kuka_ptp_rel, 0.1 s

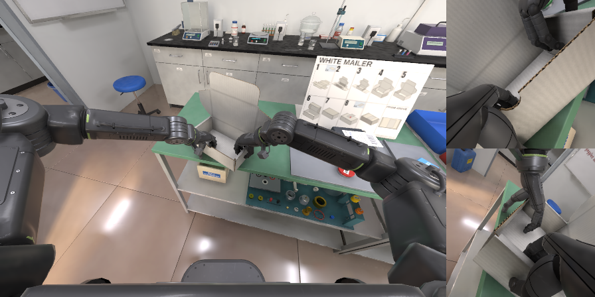R joints 66 45 -70 114 67 -63 14, 486 -77 839, 0 -1 -100, 62 79 -1, 13, tips 13 30 102, 18 55 104, 4 55 105, -10 55 102, -23 56 92. L joints 101 36 -119 106 61 -34 49, 532 63 813, 3 -2 -100, -77 63 -4, 65, tips 12 0 105, 18 -78 105, 3 -78 105, -10 -79 102, -23 -79 90. Torso joints 607. Base. Head 0 48. Camera 128 -1 1276, 67 0 -74, 0 -100 0

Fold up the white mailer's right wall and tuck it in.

R: PTP_REL {A1 -0.01, A2 -0.04, A3 -0.01, A4 -0.06, A5 -0.01, A6 0.00, A7 -0.02}
R: GRIP(0.0)
L: PTP_REL {A1 -0.03, A2 0.00, A3 -0.02, A4 -0.05, A5 0.03, A6 0.05, A7 -0.05}
L: GRIP(68.9)
